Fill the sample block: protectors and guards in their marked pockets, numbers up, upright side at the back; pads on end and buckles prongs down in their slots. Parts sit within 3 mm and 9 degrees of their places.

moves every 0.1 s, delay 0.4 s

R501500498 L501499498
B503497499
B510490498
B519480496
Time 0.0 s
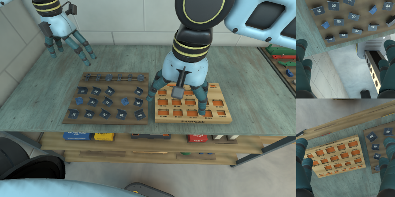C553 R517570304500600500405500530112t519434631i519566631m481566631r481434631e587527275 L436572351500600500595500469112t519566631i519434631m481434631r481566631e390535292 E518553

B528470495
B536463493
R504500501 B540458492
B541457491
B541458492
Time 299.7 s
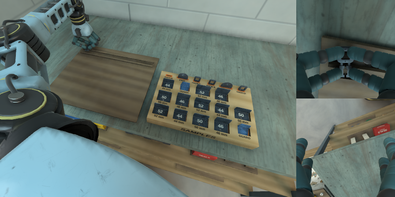C556 R616568235500600499419500558112t519434631i519566631m481566631r481434631e609546166 L424612405500600500600500492002t518509607i519491607m481487608r481512608e418556329 E536556

L499494499
L500491499
L500488499
L500486499
L500483499
L500479499
L500473499
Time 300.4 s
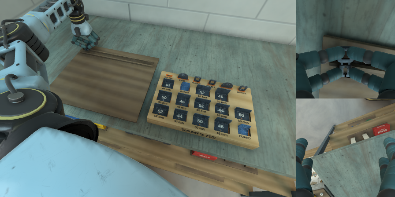C556 R616568235500600499419501558112t519434631i519566631m481566631r481434631e609546166 L424610405500600500600500492002t518509607i519491607m481488609r481512609e417555329 E536556

L500470499
L500473499
L500480499
L500488499
hold
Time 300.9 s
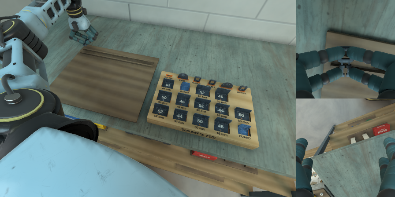C556 R616568235500600499419501558112t519434631i519566631m481566631r481434631e609546166 L424603405500600500600500492002t518509607i519491607m481488609r481512609e418553329 E536556

hold
hold
hold
B501496500
B502483501
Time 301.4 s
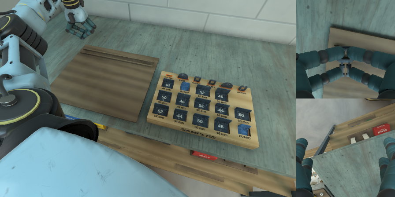C556 R616568235500600499419501558112t519434631i519566631m481566631r481434631e609546166 L424596405500600500600500492002t518509607i519491607m481488609r481512609e418552329 E536556

B504468501
L504495496500500500500 B505458501
B505457501
L500499498 B504465502
B502481501
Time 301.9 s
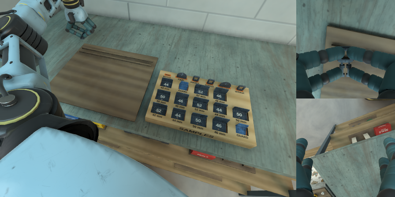C556 R617568235501600499419501558112t519434631i519566631m481566631r481434631e608546166 L425597405500600500600500492002t518509607i519491607m481488609r481512609e418552330 E536556

hold
hold
hold
hold
hold
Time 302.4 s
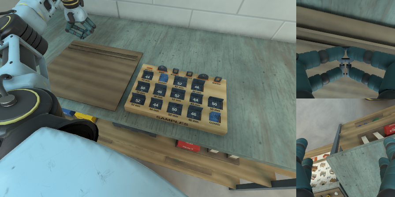C556 R615569236500600500419500558112t519434631i519566631m481566631r481434631e608546167 L423596405500600500600500492002t518509607i519491607m481488609r481512609e417552330 E536556

hold
hold
hold
hold
hold
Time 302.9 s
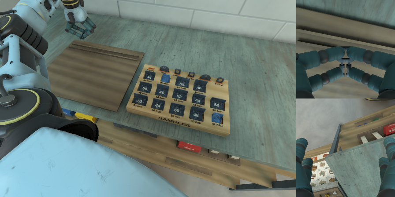C556 R616569235500600499419500558112t519434631i519566631m481566631r481434631e609546166 L424596405500600500600500492002t518509607i519491607m481488609r481512609e418552330 E536556

hold
L502499498
L505499497500501500500
L510499495500503500500
L516499494500504500500
L522499491500506500500
L529500489500507500500
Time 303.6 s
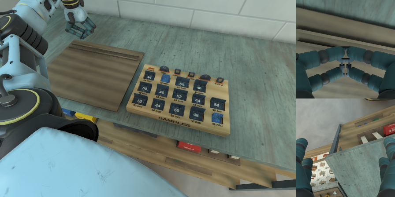C556 R616568235500600499419501558112t519434631i519566631m481566631r481434631e609546166 L424596405500600500600500492002t518509607i519491607m481488609r481512609e418552329 E536556

L535501487500509500500
L539503486500510500500
L538508486500510500500
L534512487500508499500
L525518490500506499500
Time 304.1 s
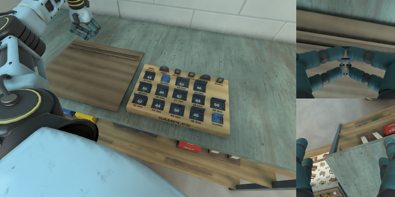C556 R616568235500600499419501558112t519434631i519566631m481566631r481434631e609546166 L432596402500600500599500485002t518509607i519491607m481488609r481512609e416552328 E536556

L517521493500504499500
L509523496
L504522498
L501517498
L500512499
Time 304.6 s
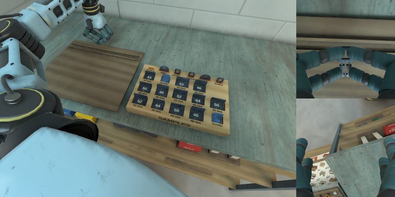C556 R616568235500600499419501558112t519434631i519566631m481566631r481434631e609546166 L446602398500600500596500473002t518509607i519491607m481488609r481512609e416554328 E536556

hold
hold
hold
hold
L500503500
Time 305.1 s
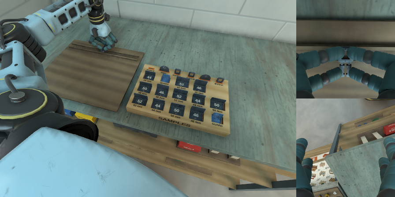C556 R616568235500600499419501558112t519434631i519566631m481566631r481434631e609546166 L447608397500600500596500473002t518509607i519491607m481488609r481512609e416555328 E536556

L500506501
L500507501
L500506500
L500504499
L500503499
hold
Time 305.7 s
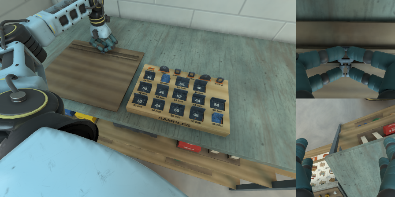C556 R616568235500600499419501558112t519434631i519566631m481566631r481434631e609546166 L448610398500600500596500473002t518509607i519491607m481488609r481512609e416556328 E536556

hold
hold
hold
Lt500501500i500499500m500503498r500497498
Lt500505501i500495501m500498499r500502499
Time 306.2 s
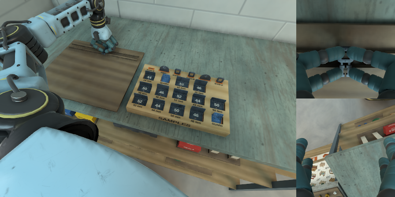C556 R616568235500600499419501558112t519434631i519566631m481566631r481434631e609546166 L448612398500600500596500473002t518509607i519491607m481488609r481512609e416556328 E536556

Lt500510502i500490502m500494500r500507500
Lt500510502i500489502m500492501r500508501
Lt500509502m500493501r500507501
hold
Lt500501500
hold
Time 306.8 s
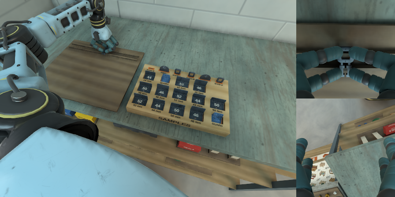C556 R616568235500600499419501558112t519434631i519566631m481566631r481434631e609546166 L448612398500600500596500473013t518515608i519485608m481485608r481515608e416556328 E536556

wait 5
L499498499
L499495499
L500492499
L500486499
L500479499
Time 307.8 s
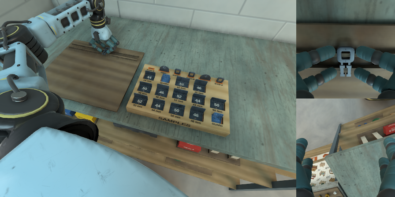C556 R616568235500600499419501558112t519434631i519566631m481566631r481434631e609546166 L447612398500600500596500473025t518521609i519479609m481479609r481521609e416556328 E536556

L500472499
L500466499
L499470499
L499479499
hold
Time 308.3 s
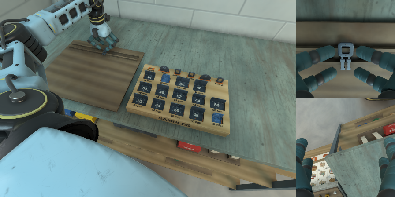C556 R616568235500600499419501558112t519434631i519566631m481566631r481434631e609546166 L448606398500600500596500473025t518521609i519479609m481479609r481521609e416555328 E536556

hold
hold
hold
hold
Lt500505507i500495507m500495507r500505507
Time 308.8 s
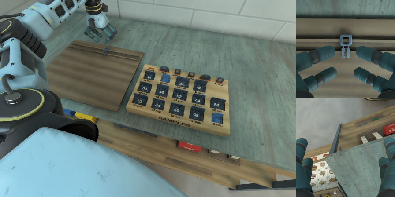C556 R616568235500600499419501558112t519434631i519566631m481566631r481434631e609546166 L447598398500600500596500473025t518521609i519479609m481479609r481521609e417553328 E536556

Lt500518517i500481518m500481518r500519518
Lt500533521i500465522m500465522r500535522
Lt500538515i500464516m500464516r500536516
Lt500526506i500470506m500470506r500530506
Lt500514500
Lt500505499
hold
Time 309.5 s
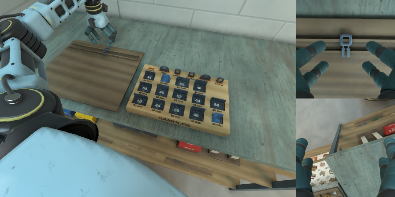C556 R616568235500600499419501558112t519434631i519566631m481566631r481434631e609546166 L447598398500600500596500473095t518557632i519446631m481446632r481554632e417553328 E536556

L500500499t500495500i500507500m500506500r500494500
L500500500501500500500t500488500i500513500m500512500r500488500
L500502500503500499500t500488500m500512500r500488500
L500503501506501498500t500489500i500512500m500511500r500489500
L500505501509501497500t500489500i500512500m500511500r500489500
L501507502511500497500t500489500i500512500m500511500r500489500
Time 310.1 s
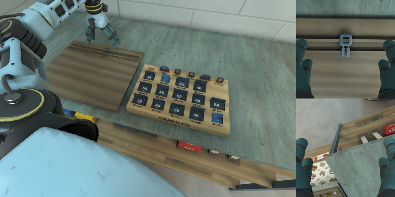C556 R616568235500600499419501558112t519434631i519566631m481566631r481434631e609546166 L447598398500600500596500473104t518560631i519440631m481439631r481561631e417554328 E536556

L501507502512500496500t500489500i500512500m500511500r500489500
L501506502510500497500t500489500i500512500m500511500r500489500
L500504501507500497500t500489500i500512500m500511500r500489500
L500502500t500488500i500512500m500511500r500488500
L500501500502500499500t500489500i500511500m500512500r500488500
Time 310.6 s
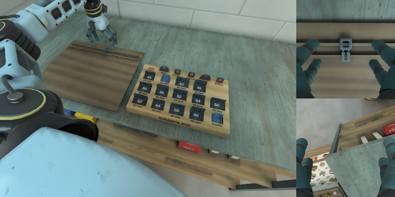C556 R616568235500600499419501558112t519434631i519566631m481566631r481434631e609546166 L448600399503599510596500472072t518544631i519455631m481454631r481546631e412553325 E536556

Lt500495500i500505500m500510500r500494500
Lt500496500i500505500m500506500r500494500
Lt500497499i500503499m500503499r500497499
Lt500493498i500509498m500507498r500491498
L500500499t500500499i500501500m500502500r500498500
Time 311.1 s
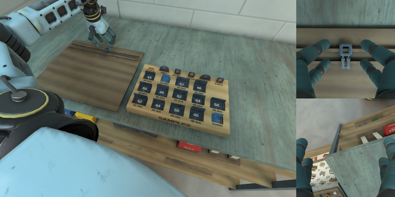C556 R616568235500600499419501558112t519434631i519566631m481566631r481434631e609546166 L448602400505598518596500472038t518527631i519472631m481471632r481529631e409552323 E536556

L500504498t500502500
L500509498500499500500t500503501m500498501
L500511498
L500512499
L500510499
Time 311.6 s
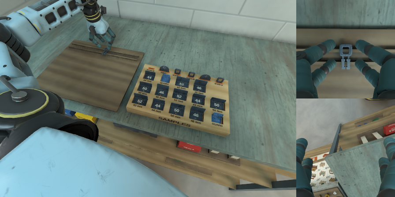C556 R616568235500600499419501558112t519434631i519566631m481566631r481434631e609546166 L448602400505598518596500472029t518523630i519477630m481477631r481524631e409552323 E536556

L500507499
hold
L500501499
hold
hold
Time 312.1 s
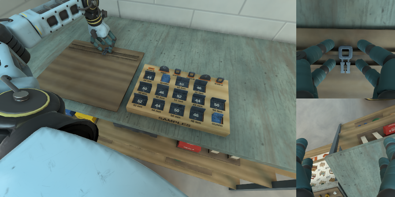C556 R616568235500600499419501558112t519434631i519566631m481566631r481434631e609546166 L448606400505598518596500473033t518525631i519475631m481475631r481525631e409553322 E536556

hold
Lt500498500i500502500m500510500r500490500
hold
Lt500498500
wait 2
Lm500503499r500497499
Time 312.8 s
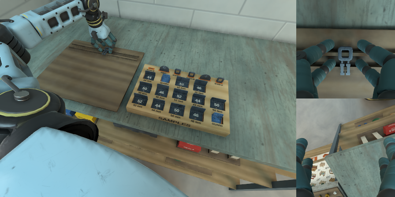C556 R616568235500600499419501558112t519434631i519566631m481566631r481434631e609546166 L448607400505598518596500473032t518524631i519476631m481479631r481521631e409553322 E536556

Lm500504498r500496498
Lm500505498r500495498
Lm500505498r500494498
Lm500506498r500494498
hold
hold
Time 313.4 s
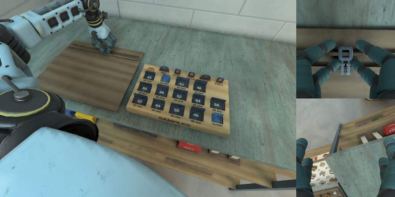C556 R616568235500600499419501558112t519434631i519566631m481566631r481434631e609546166 L448607400505598518596500473029t518523631i519477631m481484631r481516631e409553322 E536556

L499496499506500499500
L499492498512500497500
L499488499518500495500
L500486500521501494500
L501486502523501493500
L501488503524501493500
L502491503524501492500
L501494503525501492500
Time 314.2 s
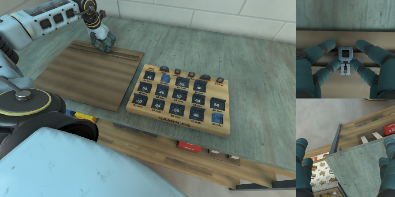C556 R616568235500600499419501558112t519434631i519566631m481566631r481434631e609546166 L448604401509594534596501473029t518523631i519477631m481484631r481516631e403549317 E536556

L500497500525501492500
L499499497525500492500e487492477
L499502493524501492500
L499505491523501493500
L500507490518501494500
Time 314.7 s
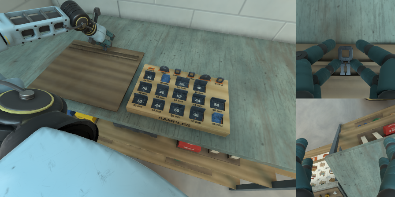C556 R616568235500600499419501558112t519434631i519566631m481566631r481434631e609546167 L449601403517576563596501473029t518523631i519477631m481484631r481516631e396542307 E536556

L501507490513501496500
L500504490507501497500
L499502490
L498499491497500501500
L497497494493500502500
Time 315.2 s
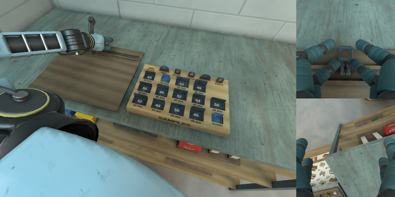C556 R616568235500600499419500558112t519434631i519566631m481566631r481434631e609546167 L448602401523552582596501473029t518523631i519477631m481484631r481516631e393543300 E536556

L498496495489500503500e502490502
L499496495488500504500
L499496495487500504500
L499497495487500504500
L499498495490501503500
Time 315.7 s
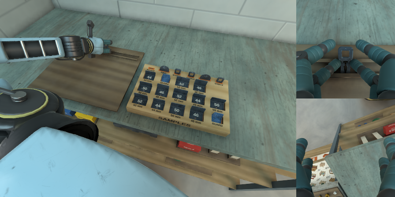C556 R616568236500600499419501558112t519434631i519566631m481566631r481434631e609546167 L448602398523556580596500472029t518523631i519477631m481484631r481516631e392541299 E536556

L500499495493501502500
hold
L499498497
L499493499
L500485499
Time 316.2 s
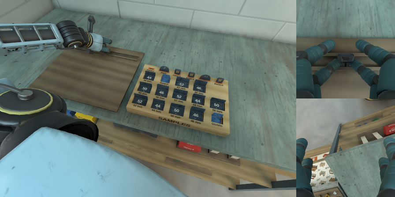C556 R616569235500600499419501558112t519434631i519566631m481566631r481434631e609546166 L447602396520569570596501472029t518523631i519477631m481484631r481516631e393539300 E536556

L504475499499500500500
L509468496498500499500
L520468491496499499500
L531472485494499499500
L543481479492499499500
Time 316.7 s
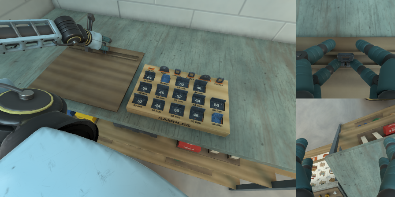C556 R616569235500600499419501558112t519434631i519566631m481566631r481434631e609546166 L447598396520570569596500472029t518523631i519477631m481485631r481515631e393538299 E536556

L551488474490499499500
L556494471489499499500
L558497470488498499500
L559498469488498499500
L559498469488498498500
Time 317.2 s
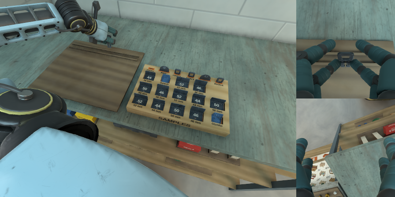C556 R616569236500600499419501558112t519434631i519566631m481566631r481434631e609546167 L460589390520575563596497473029t518523631i519477631m481485631r481515631e394539303 E536556

L559498469488499498500
L558499470488499498500
L554504472489499499500
L547509475490499499500
L536515481493499499500
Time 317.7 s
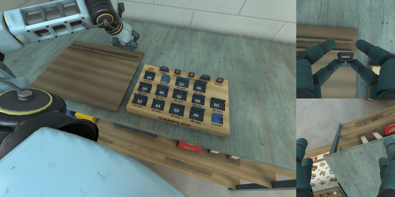C556 R616569235500600499419501558112t519434631i519566631m481566631r481434631e609546166 L486588377520585549597490477029t518523631i519477631m481485631r481515631e404549318 E536556

L524519486495499499500
L513519492
L505516496
L502510498
hold
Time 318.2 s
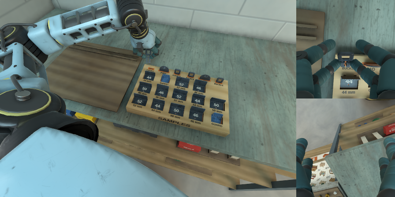C556 R616569235500600499419500558112t519434631i519566631m481566631r481434631e609546166 L502593368520590539597487480029t518523631i519477631m481485631r481515631e417558329 E536556

hold
hold
hold
hold
hold
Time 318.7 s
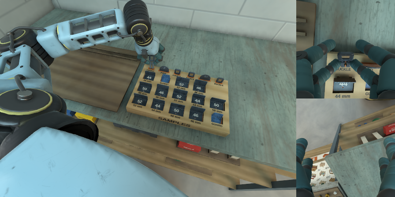C556 R616569235500600499419500558112t519434631i519566631m481566631r481434631e609546166 L503597368520590538597486480029t518523631i519477631m481485631r481515631e419559329 E536556

L498500500
hold
L498500500
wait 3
L499500499502500500500
L499501498503500499500
L499502499503500499500
L500502500
L500502502
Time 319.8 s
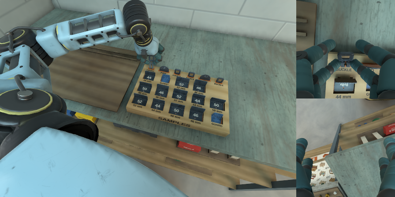C556 R616569235500600499419500558112t519434631i519566631m481566631r481434631e609546166 L503597368520590539597487480029t518523631i519477631m481485631r481515631e418559329 E536556

L500502502
L499502502501500500500
L499501501503501499500
L497500498508502498500
L497499495512503497500
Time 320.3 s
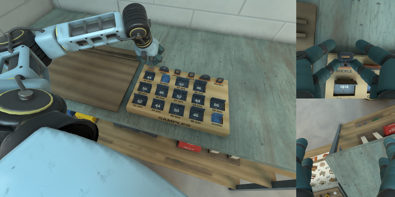C556 R616569235500600499419500558112t519434631i519566631m481566631r481434631e609546166 L503598368521589541597486480029t518523631i519477631m481485631r481515631e418559328 E536556

L497498493515503497500
L498498493515503498500
L499499493514503499500
L499500493514502500500
L500500492516502502500
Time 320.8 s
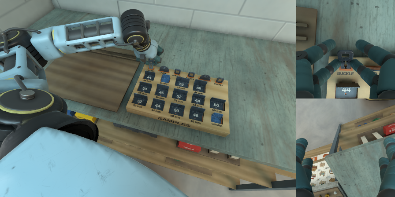C556 R616569235500600499419500558112t519434631i519566631m481566631r481434631e609546166 L502598368524583550596487476029t518523631i519477631m481485631r481516631e414558326 E536556

L501500492518501503500
L501501492516500503500
L501500493513499503500
hold
hold
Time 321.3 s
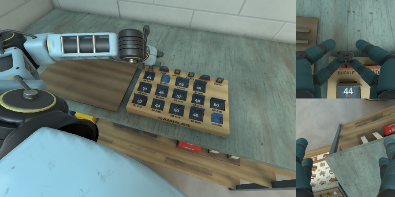C556 R616569235500600499419500558112t519434631i519566631m481566631r481434631e609546166 L503597366525569568595494471029t518523631i519477631m481485631r481516631e412559325 E536556

hold
hold
hold
L499501499498500501500
L499502499496500501500
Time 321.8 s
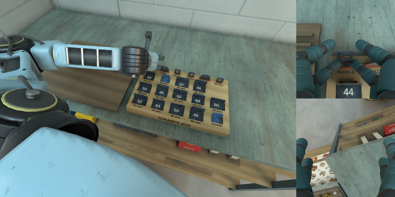C556 R616569235500600499419500558112t519434631i519566631m481566631r481434631e609546166 L503597364523564574596499471029t518523631i519477631m481485631r481516631e414561325 E536556

L499502498494500502500
L499503498493500502500
L499503498
L499503499
L499502499
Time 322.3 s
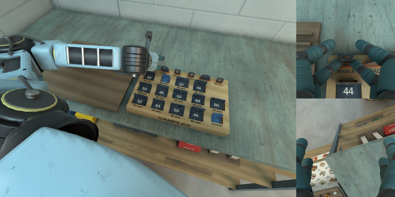C556 R616569235500600499419500558112t519434631i519566631m481566631r481434631e609546166 L503598364522566572596499471029t518523631i519477631m481485631r481516631e414561326 E536556

hold
hold
hold
Lm500500501r500499500
Lm500500501r500500501
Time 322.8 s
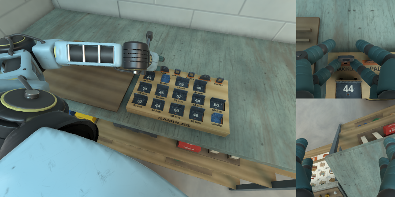C556 R616569235500600499419500558112t519434631i519566631m481566631r481434631e609546166 L503599364521570569596499471029t518523631i519477631m481485631r481516631e415561326 E536556

Lt500501500i500499500m500499500r500501500
L500499499t500504500i500496500m500498499r500503500
Lt500503500i500497500m500497499r500504499
L500497499t500501500i500499500
L500495500m500493500r500507500
L500491500
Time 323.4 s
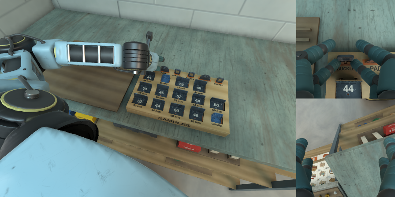C556 R616569235500600499419500558112t519434631i519566631m481566631r481434631e609546166 L503599364521570569596499471030t518523631i519477631m481484632r481517632e415561326 E536556

L499485499
L499479499m500497500
L496470500
L492462501
L479458503
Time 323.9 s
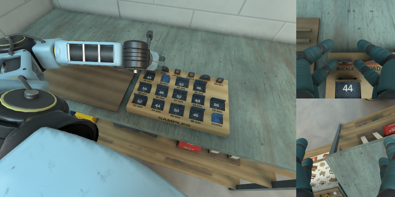C556 R616569235500600499419500558112t519434631i519566631m481566631r481434631e609546166 L503597364521570569596499471034t518525631i519475631m481477631r481524631e415561326 E536556

L465459505
L452465508
L446472508e454460451
L448479508
L455484506
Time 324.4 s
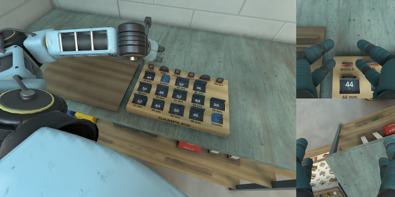C556 R616569235500600499419500558112t519434631i519566631m481566631r481434631e608546166 L499585364521570568596499471034t518525631i519475631m481475631r481525631e410554323 E536556

L466488504
L476492502
L486495501
hold
hold
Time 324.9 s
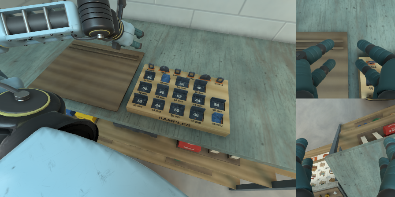C556 R616568235500600499419500558112t519434631i519566631m481566631r481434631e609546167 L479574368521570569596499471034t518525631i519475631m481475631r481525631e395540305 E536556

hold
hold
hold
hold
hold
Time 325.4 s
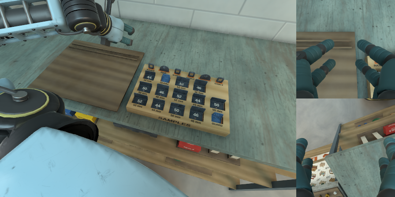C556 R616568236500600499419500558112t519434631i519566631m481566631r481434631e609546167 L476573368521570568596499471034t518525631i519475631m481475631r481525631e393538301 E536556

L499500499
hold
hold
hold
hold
